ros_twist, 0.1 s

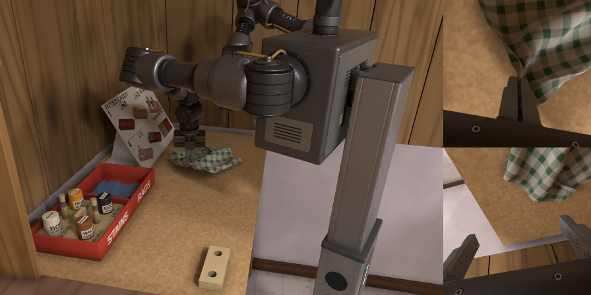R 417 -225 192, 15 -36 -92, 92 39 0, 110. L 495 -18 80, 14 -18 -97, -80 -60 0, 2. Base. Camera -251 913 683, 50 -76 -42, -83 -56 3

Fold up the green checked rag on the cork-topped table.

right_twist: {linear: {x: 0.000, y: 0.000, z: 0.000}, angular: {x: 0.00, y: 0.00, z: 0.00}}
right_gripper: {position: 0.110}
left_twist: {linear: {x: -0.062, y: 0.041, z: 0.002}, angular: {x: 0.09, y: 0.05, z: -0.70}}
left_gripper: {position: 0.002}
cmd_vel: {linear: {x: 0.000, y: 0.000}, angular: {z: 0.00}}
